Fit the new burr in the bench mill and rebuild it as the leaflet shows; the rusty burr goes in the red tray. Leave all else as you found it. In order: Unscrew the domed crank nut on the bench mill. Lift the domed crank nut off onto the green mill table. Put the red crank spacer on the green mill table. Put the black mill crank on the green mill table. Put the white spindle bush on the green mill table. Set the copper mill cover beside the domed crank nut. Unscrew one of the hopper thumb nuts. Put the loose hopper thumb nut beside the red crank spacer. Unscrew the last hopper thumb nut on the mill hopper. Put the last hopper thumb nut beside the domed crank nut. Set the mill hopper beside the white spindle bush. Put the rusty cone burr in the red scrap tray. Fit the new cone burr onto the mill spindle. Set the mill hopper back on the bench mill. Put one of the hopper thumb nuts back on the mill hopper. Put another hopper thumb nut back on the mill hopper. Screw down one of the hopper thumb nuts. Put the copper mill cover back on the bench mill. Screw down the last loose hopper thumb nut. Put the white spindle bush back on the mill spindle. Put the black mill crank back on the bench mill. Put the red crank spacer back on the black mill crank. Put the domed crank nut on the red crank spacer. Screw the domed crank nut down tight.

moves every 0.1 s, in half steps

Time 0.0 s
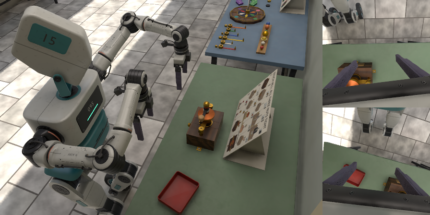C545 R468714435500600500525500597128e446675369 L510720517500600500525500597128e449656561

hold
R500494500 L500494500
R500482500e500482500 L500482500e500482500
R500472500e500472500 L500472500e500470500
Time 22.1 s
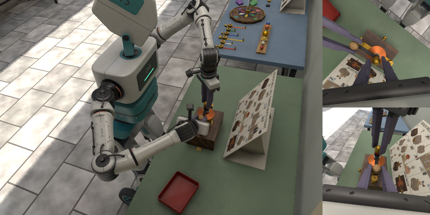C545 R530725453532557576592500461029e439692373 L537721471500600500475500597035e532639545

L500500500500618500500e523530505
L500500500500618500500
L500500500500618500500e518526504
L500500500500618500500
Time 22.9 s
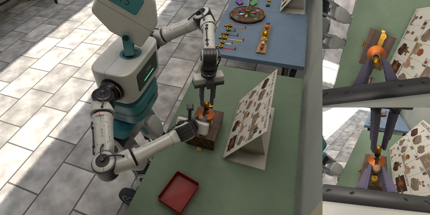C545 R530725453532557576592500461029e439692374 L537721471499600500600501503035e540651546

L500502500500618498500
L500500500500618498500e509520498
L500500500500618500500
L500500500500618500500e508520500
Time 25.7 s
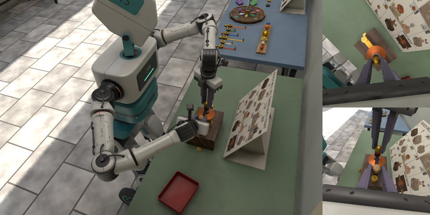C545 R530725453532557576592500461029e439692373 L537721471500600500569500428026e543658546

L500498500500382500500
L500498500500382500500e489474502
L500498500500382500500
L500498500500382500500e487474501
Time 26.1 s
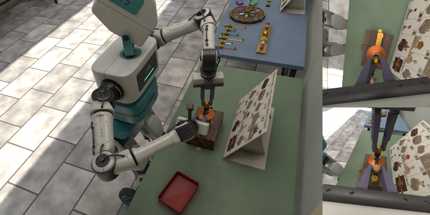C545 R530725453532557576592500461029e439692373 L537721471500600500600500509026e540653546

L498498500500382500500
L498498500500382502500e485472501
L498498500500382502500
L498498500500382502500e482472500
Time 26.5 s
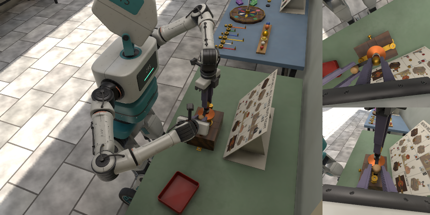C545 R530725453532557576592500461029e439692373 L537721471500600501555499583026e537647546

L498498500500382500500
L500498500498382500500
L500498500498382500500e478470497
L500498500498382500500
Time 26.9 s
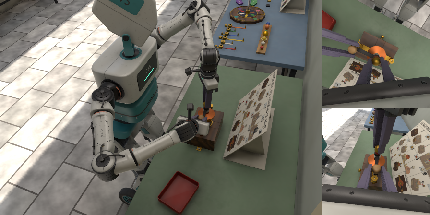C545 R530725453532557576592500461029e439692373 L537721471500600500469500595026e533641545

L500498498500382500500e473468492
L500498498500392500514
L500498500500432500509
hold
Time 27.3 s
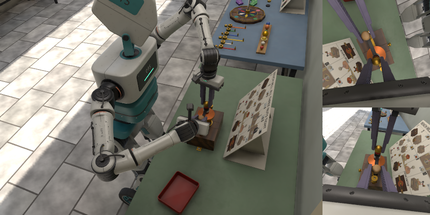C545 R530725453532557576592500461029e439692373 L537721471500600500418500558030e528635543

hold
L500500500500500500500
L500500500
hold
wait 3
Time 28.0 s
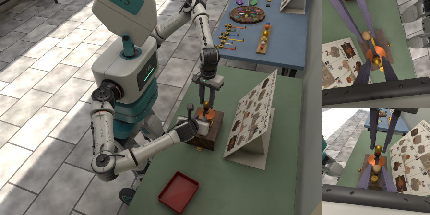C545 R530725453532557576592500461029e439692373 L537721471500600500418500558035e528635543

L500500500500550500500e509508504
L500500500500600500500
L502502500500616500500e526530510
L502502500500618500500
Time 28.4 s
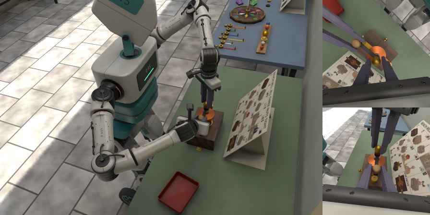C545 R530725453532557576592500461029e439692374 L537721471500600500464500593035e532639545

L500500502500618500500e523530507
L500500502500618500500
L500500500500618500500e518526502
L500500498500616500500
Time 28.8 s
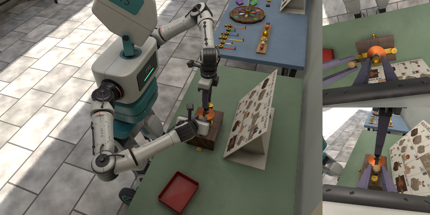C545 R530725453532557576592500461029e439692374 L537721471500600500551500586035e537646546

L500500500500616500500e516526502
L500502500500618500500
L500500500500618500500e513524499
L500500500500618500500
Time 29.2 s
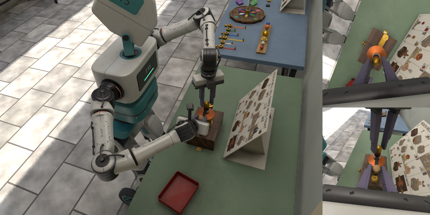C545 R530725453532557576592500461029e439692374 L537721471499600500599501514035e540652546

L500500500500618500500e510524500
L500502500500618500500
L500500500500618498500e507518497
L500500500500618500500
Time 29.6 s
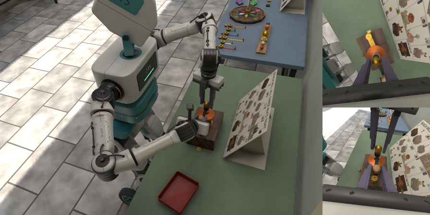C545 R530725453532557576592500461029e439692374 L537721471500600500573500431035e542657546

L498500500500618500500
L500502500498616500500e506518499
L500502500498618500500
L500500500500618500500
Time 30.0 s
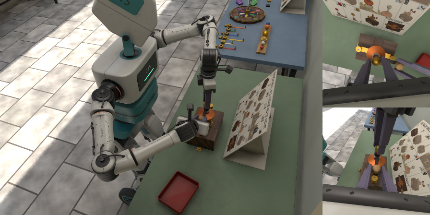C545 R530725453532557576592500461029e439692373 L537721471500600500492500400035e544662545

L500500500500618500500e505514497
L500500500500618500500
L500500500500618500500
L500502500500608500480e502514499
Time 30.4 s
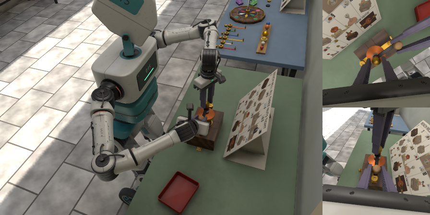C545 R529725453532557576592500461029e439692374 L537721471500600500417500444035e545666544

L500500500500568500500
hold
L500500500
L500502500500500500500
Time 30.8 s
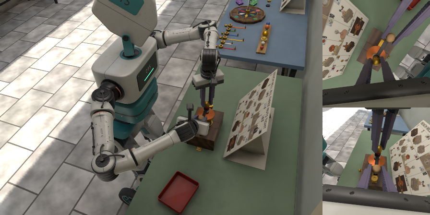C545 R530725453532557576592500461029e439692373 L537721471500600500404500471027e545666544

hold
L500502500500492500500
L500502500500450500500
L500502500500406500500e497486503
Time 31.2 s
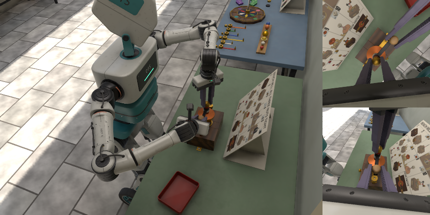C545 R530725453532557576592500461029e439692373 L537721471500600500415500448027e545666544

L500500500500386500500
L500500500500382500500
L500500500500382500500e495482505
L500500500500382500500
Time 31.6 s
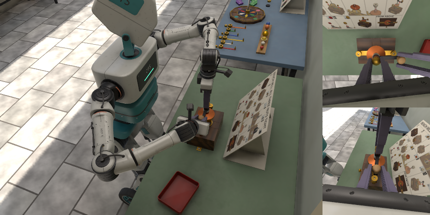C545 R530725453532557576592500461029e439692373 L537721471500600500487500401027e544662545

L500500500500382500500e495480505
L500500500500382500500
L500500500500382500500e493478504
L500500500500382502500
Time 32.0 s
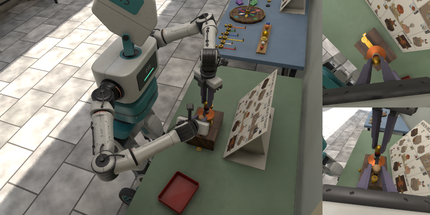C545 R530725453532557576592500461029e439692373 L537721471500600500569500428027e543658546

L500500500500382500500e491478502
L500500500500382500500
L500500500500382500500e487474501
L500500500500382502500
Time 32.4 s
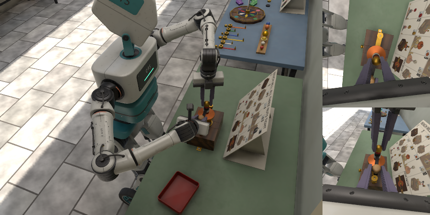C545 R530725453532557576592500461029e439692373 L537721471500600500600500509027e541653546

L498500500500382502500e488476499
L498500500500382500500
L498500500500382500500e484472498
L500500500500382502500
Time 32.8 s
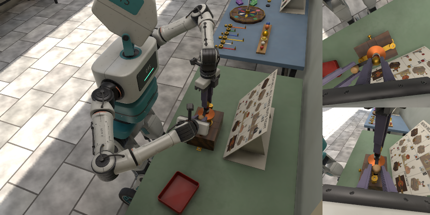C545 R530725453532557576592500461029e439692373 L537721471501600500555499583027e537647546

L500500500500382502500e482472498
L500500498500382502500
L499500498500382500500e478470497
L500500500500382500500
